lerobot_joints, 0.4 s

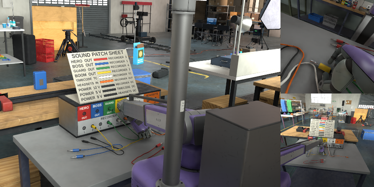R joints 10 77 296 -29 -108 168, 698 -233 4, 5 -37 -93, -99 -13 0, 11, tips 17 27 104, 18 68 105, 6 36 87, -9 31 78, -18 32 70. Torso joints 654. Base. Camera -680 690 751, 81 -51 -28, -52 -85 4
{"j1.pos": 9.9, "j2.pos": 77.4, "j3.pos": 295.5, "j4.pos": -29.4, "j5.pos": -108.0, "j6.pos": 168.4, "grip.pos": 11, "thumb_x.pos": 17.0, "thumb_y.pos": 26.6, "thumb_z.pos": 103.8, "index_x.pos": 17.7, "index_y.pos": 68.1, "index_z.pos": 105.4, "middle_x.pos": 6.4, "middle_y.pos": 36.2, "middle_z.pos": 87.0, "ring_x.pos": -8.5, "ring_y.pos": 31.4, "ring_z.pos": 78.1, "little_x.pos": -18.2, "little_y.pos": 31.8, "little_z.pos": 70.5, "t1.pos": 654.5, "forward.pos": 0.0, "left.pos": 0.0, "turn_left.pos": 0.0}

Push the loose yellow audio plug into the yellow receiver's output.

{"j1.pos": 10.0, "j2.pos": 76.7, "j3.pos": 298.2, "j4.pos": -29.3, "j5.pos": -107.4, "j6.pos": 168.7, "grip.pos": 12, "thumb_x.pos": 17.0, "thumb_y.pos": 26.3, "thumb_z.pos": 103.9, "index_x.pos": 17.6, "index_y.pos": 67.2, "index_z.pos": 105.0, "middle_x.pos": 6.3, "middle_y.pos": 36.1, "middle_z.pos": 87.0, "ring_x.pos": -8.6, "ring_y.pos": 31.2, "ring_z.pos": 77.5, "little_x.pos": -17.8, "little_y.pos": 31.4, "little_z.pos": 70.1, "t1.pos": 654.5, "forward.pos": 0.0, "left.pos": 0.1, "turn_left.pos": 0.0}
